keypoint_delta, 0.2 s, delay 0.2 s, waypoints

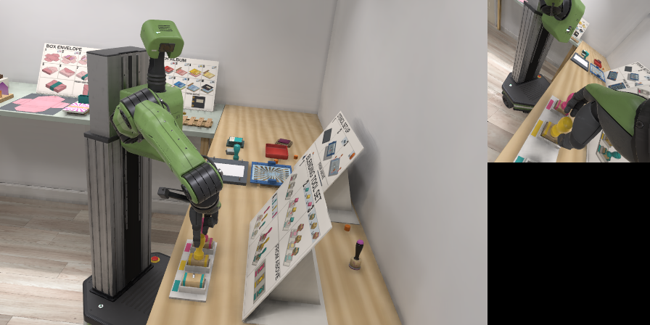R -55 572 877, 0 100 0, 11 0 99, 43, tips 15 18 124, 24 75 125, 7 76 125, -10 40 66. Base. Camera 675, 4 39 92, 100 -10 0

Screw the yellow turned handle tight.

R499500500502499514499499485t500507500i500491500m500491500r500500499 B500500500
